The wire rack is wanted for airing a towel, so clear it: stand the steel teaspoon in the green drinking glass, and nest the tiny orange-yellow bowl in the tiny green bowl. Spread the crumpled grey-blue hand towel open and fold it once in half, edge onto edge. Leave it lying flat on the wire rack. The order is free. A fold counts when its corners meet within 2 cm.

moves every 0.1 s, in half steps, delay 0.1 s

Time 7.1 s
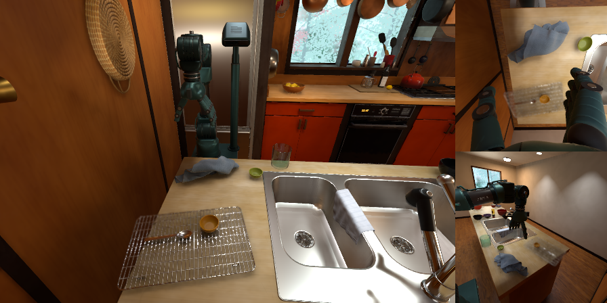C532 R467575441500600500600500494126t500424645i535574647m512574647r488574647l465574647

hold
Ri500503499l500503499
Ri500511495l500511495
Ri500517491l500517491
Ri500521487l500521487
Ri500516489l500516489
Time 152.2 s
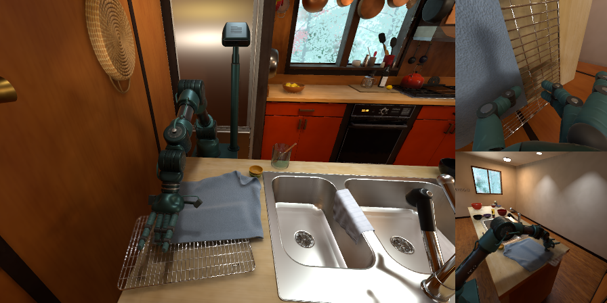C532 R451642355494583445492444417035t500473644i535602629m512526647r488526647l465603629

R486502476
R481502467
R478502460497500499500
R476502456
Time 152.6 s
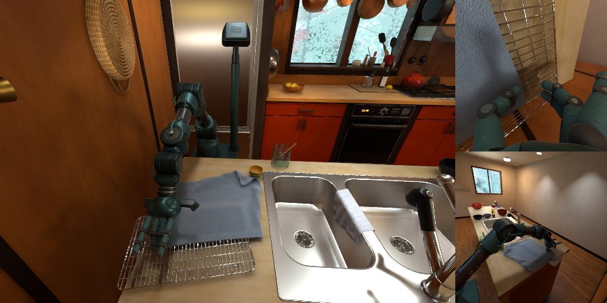C532 R448642349494583445492444417036t500472644i535602629m512526647r488526647l465603629

R474504457
R474504457t500498500
R475502454
R475502454498500501500
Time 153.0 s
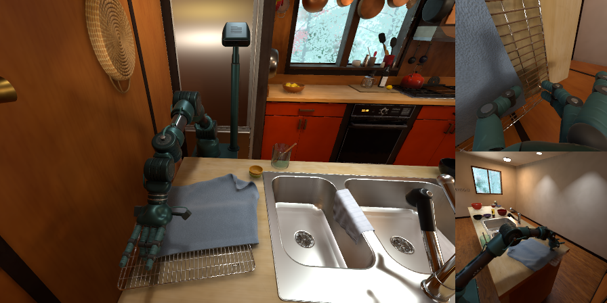C532 R443642341494583444491444418036t500472644i535602629m512526647r488526647l465603629

R475504454
R473502455
R475502459
R479502461
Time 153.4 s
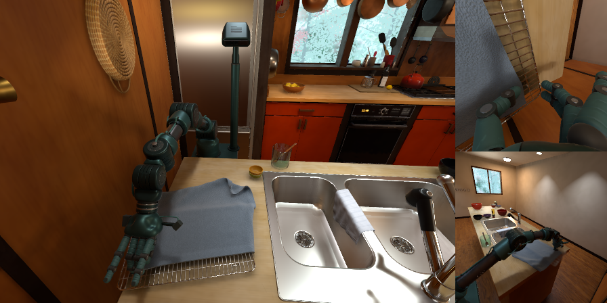C532 R438642331494583444491444418036t500472644i535602629m512526647r488526647l465603629

R485502470t500498501
R488502479
R493502490
hold
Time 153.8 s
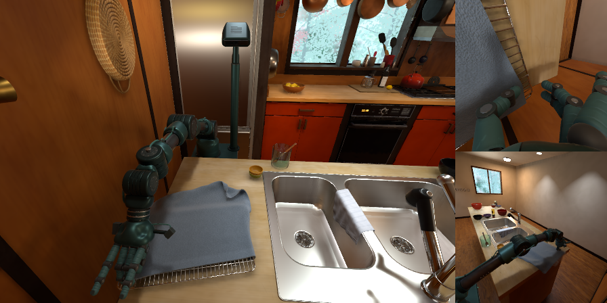C532 R435642326494582444492443418037t500471644i535602629m512526647r488526647l465603629

R499504498498500501500
hold
hold
R495502498
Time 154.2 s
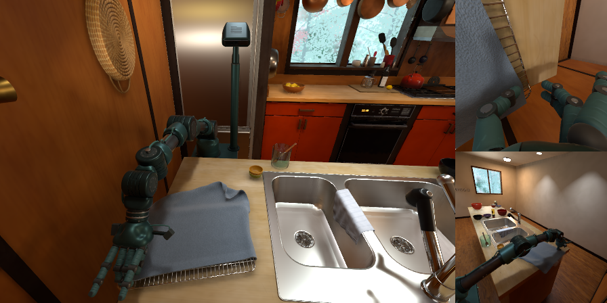C532 R435642326494582443492443418036t500472644i535602629m512526647r488526647l465603629

R489502496
R484502495
R482502495
R482504495
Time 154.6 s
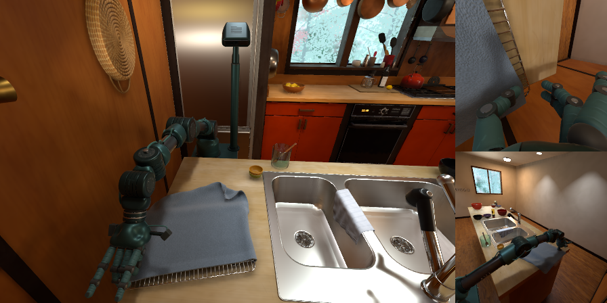C532 R432642325494582443492443418036t500472645i535602629m512526647r488526647l465603629

R487502497
R494502496
hold
hold
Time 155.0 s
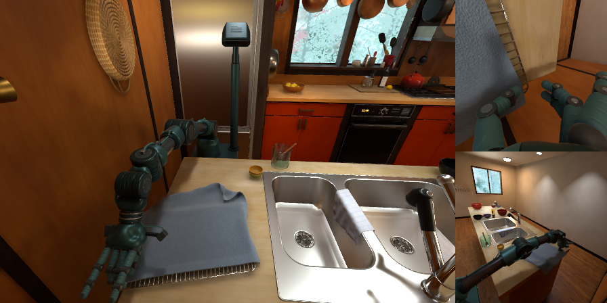C532 R430642325494582443492443418036t500472645i535602629m512526647r488526647l465603629

R500502500
hold
Rt500498500
R500500500t500501500m500498500r500498500
R500492504t500503500i500499501
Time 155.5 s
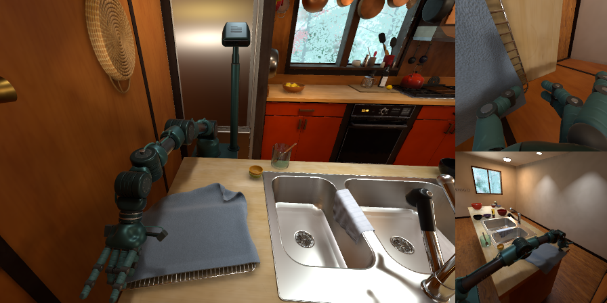C532 R430642325494582443492443418036t500472644i535602629m512526647r488526647l465603629

R501478511t500507499i500496503m500495499r500495499l500498502
R503460528502500499500t500501500i500501500m500499500r500499500l500499500
R503452547504498500500
R505454573510494502500l500502498
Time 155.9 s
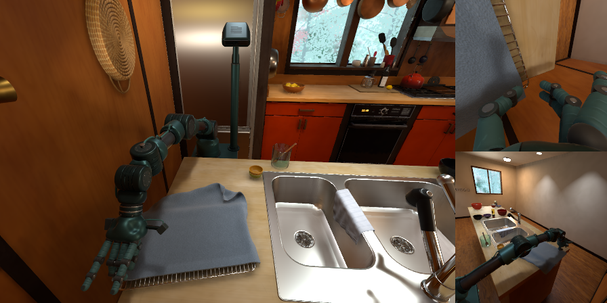C532 R431635330494583444492444418030t500475644i535602629m512523646r488523646l465599632

R506468593515492504500l500502498
R507480608517490503500
R507490617519490502500l500504496
R508496619521490501500l500504496
